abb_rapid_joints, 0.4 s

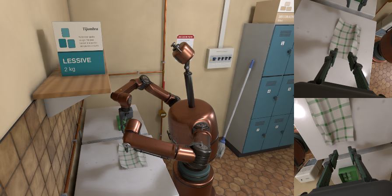R joints 139 36 -107 68 -51 93 141, 609 16 152, 0 -14 -99, 100 0 0, 40. L joints 104 84 -75 86 -49 87 117, 610 243 153, -1 -48 -88, -100 1 1, 40. Torso joints 199. Camera 733 1153 890, -22 -89 -39, -97 24 0
T_ROB_R: MoveAbsJ [138.8,35.6,-106.9,67.9,-51.1,92.6,141.4], vmax, fine, tool0;
T_ROB_R: g_MoveTo 40.1;
T_ROB_L: MoveAbsJ [104.1,83.8,-75.2,85.6,-49.5,86.7,117.5], vmax, fine, tool0;
T_ROB_L: g_MoveTo 40.4;
Set_torso [198.8];

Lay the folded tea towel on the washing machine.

T_ROB_R: MoveAbsJ [139.0,34.6,-107.2,65.9,-51.3,93.7,140.4], vmax, fine, tool0;
T_ROB_L: MoveAbsJ [103.7,83.5,-74.8,84.2,-48.6,86.6,116.4], vmax, fine, tool0;
